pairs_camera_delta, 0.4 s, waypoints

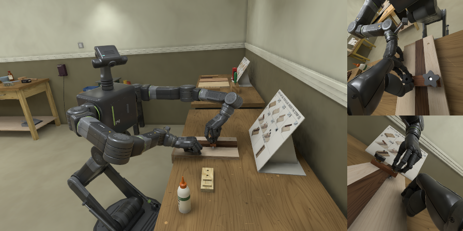R 127 190 1079, 61 74 29, 78 -50 -37, 0, tips 21 44 80, 17 51 125, 6 44 75, -10 40 67, -23 39 60. L 207 120 1104, 8 93 35, 95 -17 25, 24, tips 23 -27 124, 25 -68 125, 3 -64 124, -10 -43 56, -22 -42 51. Base. Camera 1466, -7 -93 -37

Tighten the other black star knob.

R: position x=+0 y=+9 z=+2 rotation rx=-0.1 ry=-0.2 rz=+0.9 thumb thumb_x=+0 thumb_y=+0 thumb_z=+0 index index_x=-1 index_y=+1 index_z=+0 middle middle_x=+0 middle_y=+0 middle_z=+0 ring ring_x=+1 ring_y=+0 ring_z=+0 little little_x=+0 little_y=+0 little_z=+1 | L: position x=-1 y=-1 z=+2 rotation rx=+0.8 ry=+0.4 rz=+0.3 grip=+23 thumb thumb_x=-8 thumb_y=+12 thumb_z=+0 index index_x=-1 index_y=-9 index_z=+0 middle middle_x=+1 middle_y=-16 middle_z=+1 ring ring_x=+0 ring_y=+1 ring_z=+3 little little_x=+0 little_y=+1 little_z=+3 | base forward=+0 left=+0 turn_left=+0.0
